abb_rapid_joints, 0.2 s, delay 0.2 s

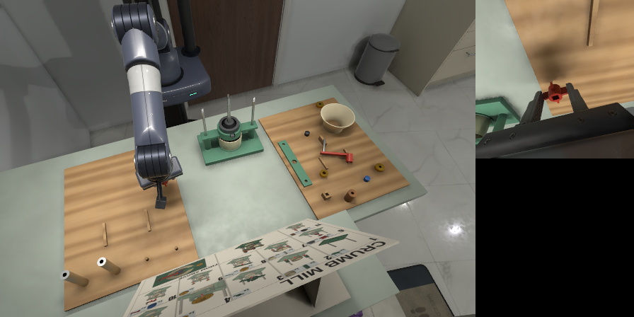R joints 10 62 47 -6 92 -15, 583 -117 900, -38 -3 -92, 9 -100 0, 45. Torso joints 495. Base. Camera 1039 -62 1582, -53 22 -82, 38 93 0
MoveAbsJ [10.2,62.2,46.9,-5.8,92.5,-14.6], vmax, fine, tool0;
g_MoveTo 45.3;
Set_torso [494.7];
Set_base [0.0,0.0,0.0];

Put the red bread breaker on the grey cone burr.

MoveAbsJ [8.6,55.5,48.5,-4.7,96.6,-12.4], vmax, fine, tool0;
g_MoveTo 41.8;
Set_base [0.1,-0.1,0.0];
